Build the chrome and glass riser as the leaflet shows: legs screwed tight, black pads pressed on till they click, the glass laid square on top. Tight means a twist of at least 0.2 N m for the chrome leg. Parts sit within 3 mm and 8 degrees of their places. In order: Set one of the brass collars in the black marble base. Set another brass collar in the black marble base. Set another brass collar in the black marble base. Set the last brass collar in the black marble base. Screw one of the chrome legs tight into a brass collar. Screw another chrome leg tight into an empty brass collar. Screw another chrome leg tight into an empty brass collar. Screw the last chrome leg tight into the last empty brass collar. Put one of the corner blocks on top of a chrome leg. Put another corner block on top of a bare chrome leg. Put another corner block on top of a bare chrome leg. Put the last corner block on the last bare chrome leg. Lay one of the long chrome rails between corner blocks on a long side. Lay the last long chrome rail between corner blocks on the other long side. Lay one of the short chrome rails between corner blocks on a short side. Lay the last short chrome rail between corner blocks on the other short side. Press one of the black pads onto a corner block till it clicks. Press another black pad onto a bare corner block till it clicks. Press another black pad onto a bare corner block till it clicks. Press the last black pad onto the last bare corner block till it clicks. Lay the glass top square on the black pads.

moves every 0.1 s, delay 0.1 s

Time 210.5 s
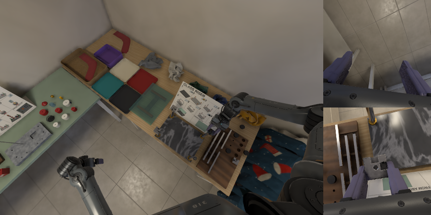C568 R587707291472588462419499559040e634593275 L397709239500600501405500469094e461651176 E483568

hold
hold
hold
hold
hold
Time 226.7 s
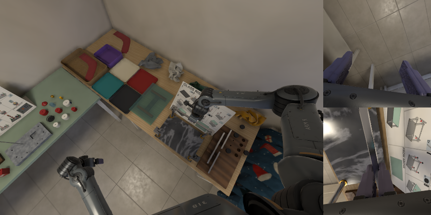C568 R555703311500600501558499581011e613593293 L397709239500600501405500469094e461651176 E483568

R499505500
R500505500500499500516
R500503500
R500501500500500500500
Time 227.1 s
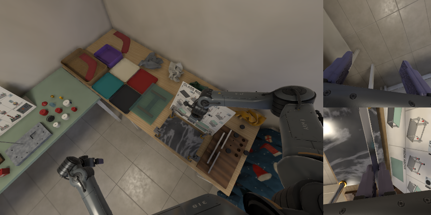C568 R555706311500600501558499582011e612594293 L397709239500600501405500469094e461651176 E483568

hold
hold
hold
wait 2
R501488499500501500500
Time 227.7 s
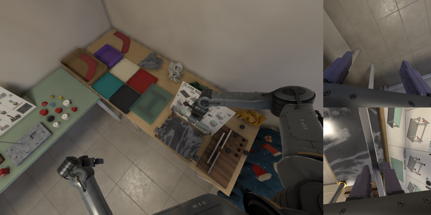C568 R555706311500600501558499582027e612595293 L397709239500600501405500469094e461651176 E483568

R506476495500505500503
R519473485500516500500
R533475473500526500500e537482478
R542479466500531500500
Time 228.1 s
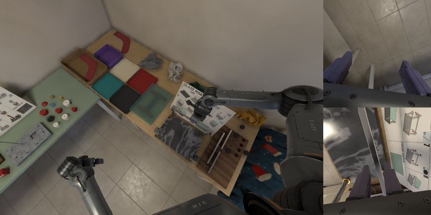C568 R559698308500600501567499575027e619591290 L397709240500600501405500469094e461651176 E483568

R545482464500531500496
R547487462499532500500
R547493461499533500500
R547509463500534500506
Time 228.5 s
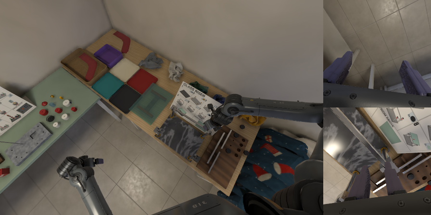C568 R581689290501600501596499529030e642580269 L397709239500600501405500469094e461651176 E483568

R544526466500535500500
R537540469500534500500
R529548472500532500500
R525552477500531500500
